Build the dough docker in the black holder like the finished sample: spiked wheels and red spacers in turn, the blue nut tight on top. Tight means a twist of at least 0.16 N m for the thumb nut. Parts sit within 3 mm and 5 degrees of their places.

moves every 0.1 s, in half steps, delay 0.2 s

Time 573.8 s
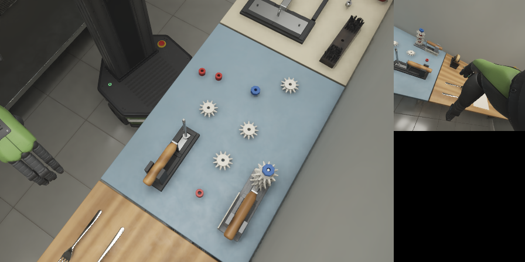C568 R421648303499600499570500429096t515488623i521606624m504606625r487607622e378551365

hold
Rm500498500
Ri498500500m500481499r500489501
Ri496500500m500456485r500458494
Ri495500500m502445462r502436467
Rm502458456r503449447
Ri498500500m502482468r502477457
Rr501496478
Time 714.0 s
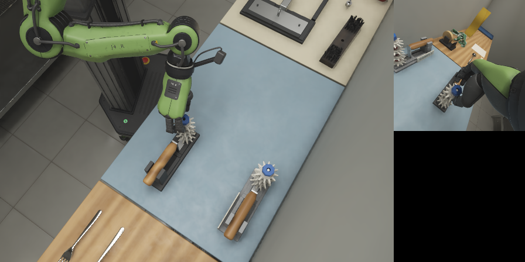C568 R490682336507600501466503406048t512515624i524578626m507578625r490542560e420635363

R493454513489434509500m499500500r500499504
R492456521487422513500t501500500r500499503
R491462527488422515500
R489474531491436513500
R493484527495458511500
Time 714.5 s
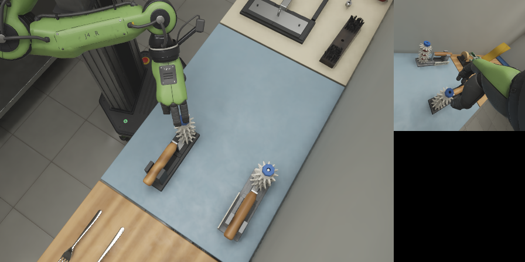C568 R488670340499600492526493404052t515513624i524580626m506580625r490540566e408619352

R497494514498480504500
hold
hold
hold
hold
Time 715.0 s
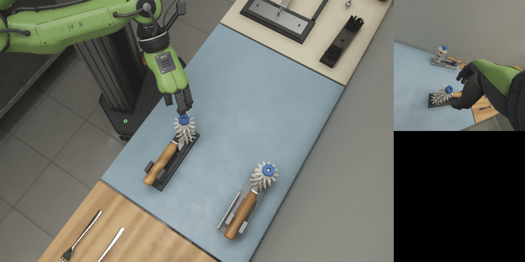C568 R487668343497599490545492411052t515513624i524580626m506580625r490540566e405613348

hold
hold
hold
hold
hold
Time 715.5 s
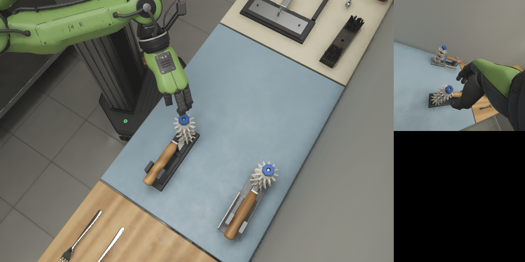C568 R487668343497599490545492411052t515513624i524580626m506580625r490540566e405613348

hold
hold
hold
hold
hold
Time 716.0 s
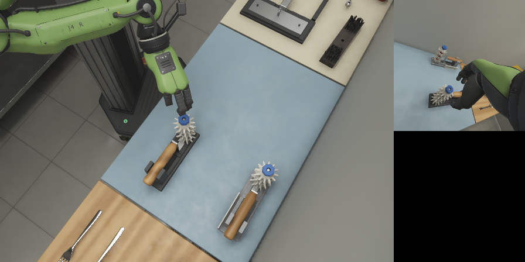C568 R487668343497599490545492411052t515513624i524580626m506580625r490540566e405613348

done
